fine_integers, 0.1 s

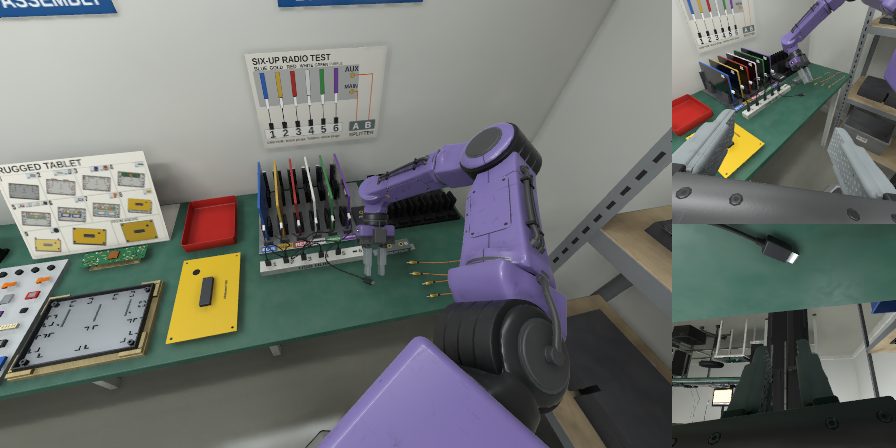R 343 -408 907, -52 49 -70, -57 -81 -14, 27. L 383 217 1187, 13 -95 -29, -98 -8 -18, 94. Base. Head -42 47. Camera 109 -54 1533, 51 -46 -73, -67 -74 0
34336,-40826,90734,-25046,7206,9791,2717,38289,21673,118678,14349,-15135,12476,9400,0,0,0,-7380,8193

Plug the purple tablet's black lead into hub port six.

35122,-41024,89271,-27805,3008,8130,2717,38312,21677,118687,14353,-15132,12477,9400,-2,1,-2,-7374,8196
